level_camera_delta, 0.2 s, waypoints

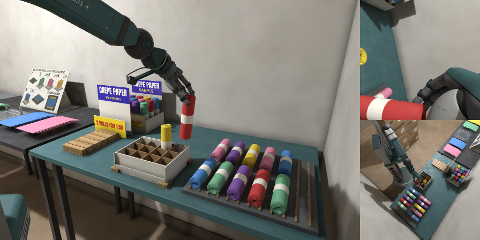R 25 171 715, 56 83 -4, 22 -10 97, 33, tips 15 23 124, 22 70 125, 4 71 126. Base. Camera 432, 0 32 95, 100 0 0

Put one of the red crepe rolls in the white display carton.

R460500510493486494486t501518495i499489497m500493497 B500500500
